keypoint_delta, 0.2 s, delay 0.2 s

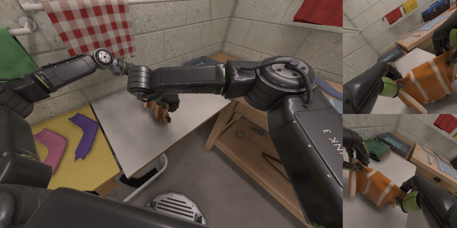R -29 355 363, -13 98 14, 78 1 63, 1, tips 15 43 121, 21 59 125, 4 59 125, -12 53 122, -27 55 109. L -108 344 494, 32 95 2, -81 28 -51, 0, tips 17 -46 121, 20 -61 125, 4 -60 124, -12 -64 121, -27 -59 110. Base. Head 12 48. Camera 494, 0 74 67, 100 0 0

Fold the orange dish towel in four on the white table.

R565550548499500494492501488t502514494i499487495m500494497r500500500l500501500 L569555545494502505494503505t501489495i499512496m500504498r500500500l500500500 B500500500
